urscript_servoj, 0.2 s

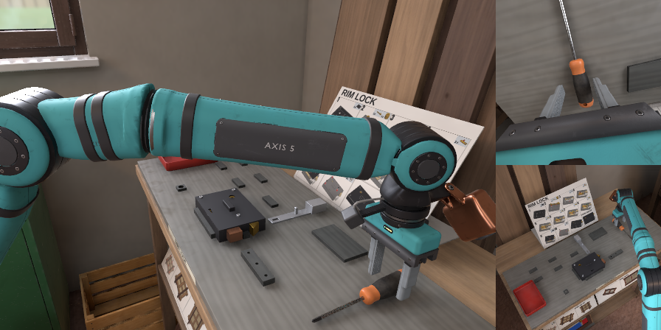R joints 25 30 67 0 83 -26, 868 -374 60, 0 0 -100, -2 100 0, 54. Camera 464 -708 478, 37 84 -41, 92 -40 0
servoj([0.4340, 0.5216, 1.1739, 0.0017, 1.4425, -0.4516])
rq_move(129)

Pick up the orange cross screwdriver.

servoj([0.4322, 0.5293, 1.1820, 0.0019, 1.4257, -0.4496])
rq_move(130)
